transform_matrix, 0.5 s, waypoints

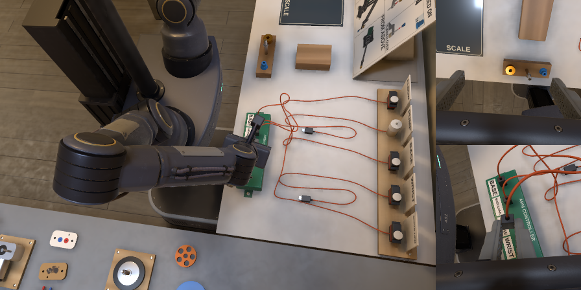R 304 -149 140, -1 62 -79, 97 -19 -16, 15. L 378 305 282, 0 0 -100, 0 -100 0, 110. Base. Camera 421 -554 1009, -21 40 -89, 97 17 -15
right matrix: 0.250 0.968 -0.008 0.304 0.761 -0.192 0.619 -0.149 0.598 -0.161 -0.785 0.140; gripper: 0.015
left matrix: 1.000 0.000 -0.002 0.378 0.000 -1.000 -0.001 0.305 -0.002 0.001 -1.000 0.282; gripper: 0.110
base: 0.000 0.000 0.000

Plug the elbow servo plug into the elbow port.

right matrix: 0.006 1.000 0.002 0.303 0.670 -0.006 0.743 -0.134 0.743 -0.003 -0.670 0.067; gripper: 0.000
left matrix: 1.000 0.000 -0.001 0.378 0.000 -1.000 0.000 0.304 -0.001 0.000 -1.000 0.282
base: 0.000 0.000 0.001
